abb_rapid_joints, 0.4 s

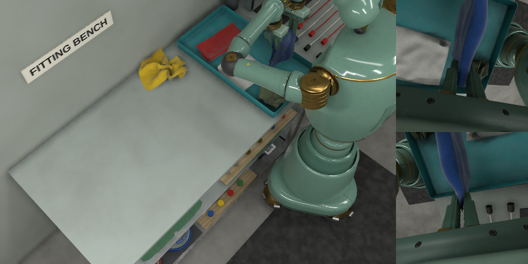R joints 111 40 -102 118 133 -91 14, 421 -119 958, -19 13 -97, 98 -2 -19, 8. L joints 89 16 -78 105 132 -118 38, 424 1 957, -19 -10 -98, -98 2 19, 15. Torso joints 290. Base. Camera -157 1113 2330, 33 -36 -87, -73 -69 1
T_ROB_R: MoveAbsJ [110.5,39.6,-102.4,118.4,132.7,-90.5,14.0], vmax, fine, tool0;
T_ROB_R: g_MoveTo 7.6;
T_ROB_L: MoveAbsJ [88.8,16.4,-77.9,104.9,132.2,-118.4,37.6], vmax, fine, tool0;
T_ROB_L: g_MoveTo 14.6;
Set_torso [289.8];
Set_base [0.0,0.0,0.0];

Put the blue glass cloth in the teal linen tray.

T_ROB_R: MoveAbsJ [106.0,38.7,-103.8,115.0,131.7,-90.0,11.3], vmax, fine, tool0;
T_ROB_R: g_MoveTo 6.8;
T_ROB_L: MoveAbsJ [84.0,16.1,-78.4,101.6,130.3,-117.4,33.3], vmax, fine, tool0;
T_ROB_L: g_MoveTo 11.7;
